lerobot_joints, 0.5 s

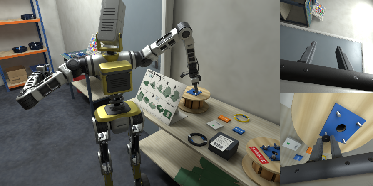R joints 31 139 -106 115 98 -23 90, -21 -607 958, -11 -22 -97, 89 -45 0, 20. L joints -52 57 47 120 -26 20 4, 419 394 1129, 91 -41 0, 0 0 100, 50. Torso joints 480. Base. Camera -1119 223 1620, 84 -29 -46, -34 -94 -2
{"right_j1.pos": 31.3, "right_j2.pos": 138.6, "right_j3.pos": -105.8, "right_j4.pos": 114.6, "right_j5.pos": 98.3, "right_j6.pos": -23.2, "right_j7.pos": 89.7, "right_grip.pos": 18, "left_j1.pos": -52.0, "left_j2.pos": 56.9, "left_j3.pos": 46.8, "left_j4.pos": 119.7, "left_j5.pos": -26.0, "left_j6.pos": 20.1, "left_j7.pos": 4.3, "left_grip.pos": 45, "t1.pos": 479.9, "forward.pos": 0.0, "left.pos": 0.0, "turn_left.pos": 0.0}

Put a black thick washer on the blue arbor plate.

{"right_j1.pos": 31.2, "right_j2.pos": 137.5, "right_j3.pos": -106.3, "right_j4.pos": 114.0, "right_j5.pos": 97.7, "right_j6.pos": -22.6, "right_j7.pos": 90.5, "right_grip.pos": 0, "left_j1.pos": -52.1, "left_j2.pos": 56.9, "left_j3.pos": 46.9, "left_j4.pos": 119.8, "left_j5.pos": -26.1, "left_j6.pos": 19.9, "left_j7.pos": 4.4, "left_grip.pos": 45, "t1.pos": 479.8, "forward.pos": 0.0, "left.pos": 0.0, "turn_left.pos": 0.0}
